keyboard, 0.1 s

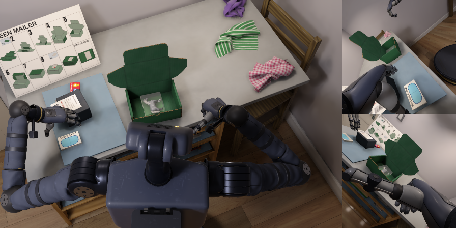R 144 1329 782, -8 99 11, -55 -13 82, 17, tips 122 1 31, 20 37 110, 7 28 98, -5 28 97, -26 40 96. L -433 1383 760, 2 100 1, -92 2 -38, 96, tips 15 19 120, 21 -113 120, 4 -112 122, -13 -113 119, -27 -109 99. Base. Camera 2307, 0 86 52, 100 0 0

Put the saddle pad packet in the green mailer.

L> f14 index 0 1 0
